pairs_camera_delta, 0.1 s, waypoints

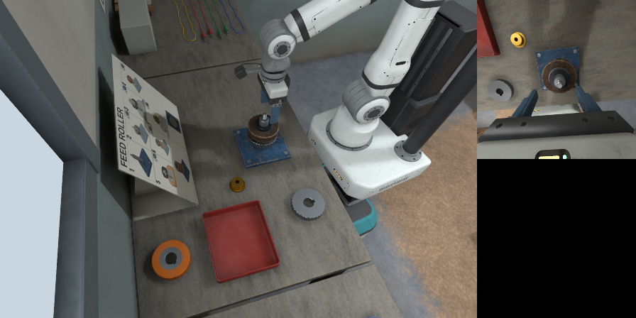R 89 -146 859, 0 58 82, -26 -79 56, 76. Base. Camera 806, 1 -57 -82

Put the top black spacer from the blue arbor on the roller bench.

position x=-9 y=+22 z=+42 rotation rx=+0.5 ry=-0.4 rz=-0.3
